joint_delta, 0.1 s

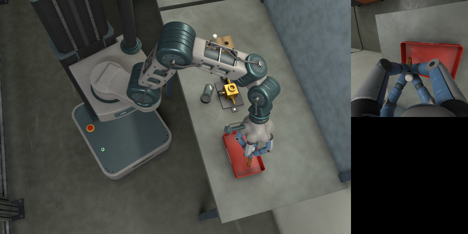R joints -30 -17 13 102 36 49 -100, 582 277 111, 40 -14 -91, -38 88 -30, 11, tips 0 -15 156, 15 0 155, 0 15 155, -15 0 155. Torso joints 519. Base. Camera 621 -126 1079, -27 24 -93, 55 84 5

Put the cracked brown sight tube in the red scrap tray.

R504498514521476469530489t500507497i489500494m500487493r512500494 B500500500
